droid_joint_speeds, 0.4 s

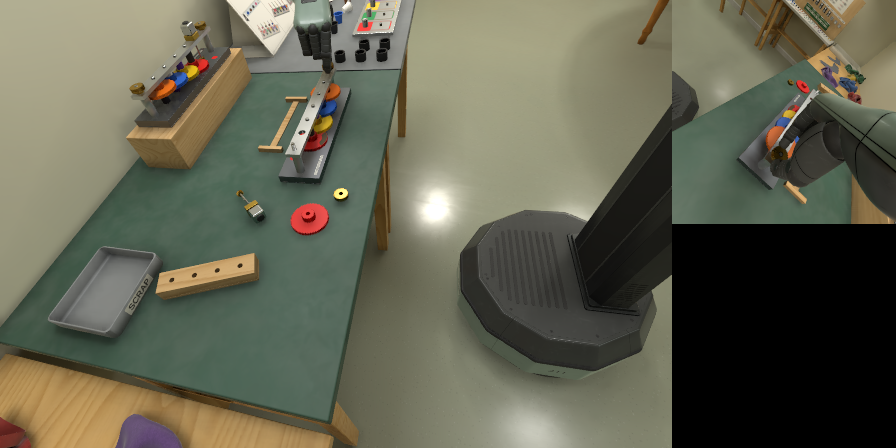R joints 19 52 40 34 -108 -113, 690 -105 919, 0 0 -100, -17 99 0, 10, tips 20 35 148, 21 76 150, 9 54 76, -13 51 67. Torso joints 680. Base. Camera 450 665 1310, 24 -58 -78, -97 -20 -15

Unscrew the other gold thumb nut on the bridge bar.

[0.00, 0.00, 0.01, 0.00, 0.00, 0.00, 0.87, 0.001, -0.041, 0.010, -0.006, 0.047, 0.013, 0.000, 0.000, 0.000, 0.000, 0.000, 0.000, 0.000, 0.000, 0.000, 0.000]
